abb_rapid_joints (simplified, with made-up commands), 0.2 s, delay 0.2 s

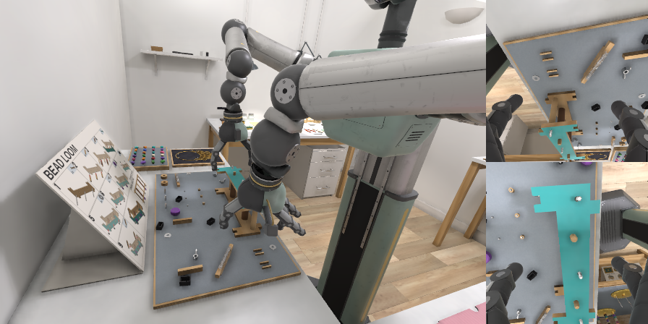R joints 120 39 -123 126 -66 15 -1, 413 -188 161, -8 1 -100, -99 11 8, 109, tips 0 -64 146, 23 99 132, 0 62 147, -23 102 129. L joints 100 39 -108 106 -61 19 -42, 487 101 140, -13 -34 -93, 93 -37 0, 109, tips 0 65 145, 23 -103 129, 0 -62 147, -23 -103 129. Torso joints 756. Camera 720 466 456, -43 -82 -37, -90 43 9
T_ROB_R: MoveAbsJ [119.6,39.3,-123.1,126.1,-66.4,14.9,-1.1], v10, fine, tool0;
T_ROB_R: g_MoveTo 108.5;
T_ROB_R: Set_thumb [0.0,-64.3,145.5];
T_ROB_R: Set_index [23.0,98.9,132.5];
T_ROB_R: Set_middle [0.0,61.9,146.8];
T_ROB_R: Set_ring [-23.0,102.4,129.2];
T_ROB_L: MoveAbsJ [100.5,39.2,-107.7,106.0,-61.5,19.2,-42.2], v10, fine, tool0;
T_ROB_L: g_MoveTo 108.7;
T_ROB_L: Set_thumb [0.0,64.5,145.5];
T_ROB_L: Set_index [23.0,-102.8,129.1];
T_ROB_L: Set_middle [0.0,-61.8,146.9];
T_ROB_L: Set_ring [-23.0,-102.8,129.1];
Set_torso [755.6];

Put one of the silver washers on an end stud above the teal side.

T_ROB_R: MoveAbsJ [123.8,49.5,-130.3,123.3,-68.4,12.8,-19.5], v300, fine, tool0;
T_ROB_R: g_MoveTo 83.0;
T_ROB_R: Set_thumb [0.0,-54.3,144.7];
T_ROB_R: Set_index [23.0,103.1,128.4];
T_ROB_R: Set_middle [0.0,44.2,145.2];
T_ROB_R: Set_ring [-23.0,102.4,129.5];
T_ROB_L: MoveAbsJ [100.6,36.4,-108.5,111.5,-63.2,12.4,-36.4], v150, fine, tool0;
T_ROB_L: g_MoveTo 83.3;
T_ROB_L: Set_thumb [0.0,54.3,145.2];
T_ROB_L: Set_index [23.0,-102.7,129.2];
T_ROB_L: Set_middle [0.0,-44.8,145.9];
T_ROB_L: Set_ring [-23.0,-102.7,129.2];
Set_torso [756.5];
